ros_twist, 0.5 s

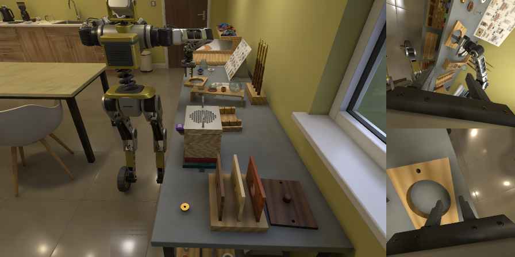R 455 -327 60, 0 0 -100, 18 98 0, 38. L 459 -28 357, -23 -69 -68, 13 -72 68, 75. Base. Camera -1237 -428 653, 84 3 -55, 4 -100 0

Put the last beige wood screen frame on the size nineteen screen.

right_twist: {linear: {x: 0.008, y: 0.006, z: -0.072}, angular: {x: 0.00, y: 0.00, z: -0.07}}
right_gripper: {position: 0.038}
left_twist: {linear: {x: 0.000, y: 0.000, z: 0.000}, angular: {x: 0.00, y: 0.00, z: 0.00}}
left_gripper: {position: 0.075}
cmd_vel: {linear: {x: 0.000, y: 0.000}, angular: {z: 0.000}}
